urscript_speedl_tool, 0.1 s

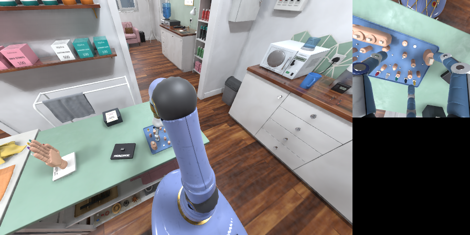R -92 601 449, 0 100 0, -97 0 -25, 107, tips 0 -64 147, 52 30 147, -52 30 147. Base. Camera 731, 0 72 69, 100 0 0

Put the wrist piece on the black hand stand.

speedl(in_tool([0.020, 0.150, 0.061, 0.02, 0.00, -1.06]), a=5)
rq_move(94)
set_thumb([0.000, 0.030, 0.000])
set_index([-0.028, -0.021, 0.000])
set_middle([0.028, -0.021, 0.000])
set_base([0.000, 0.000, 0.00])
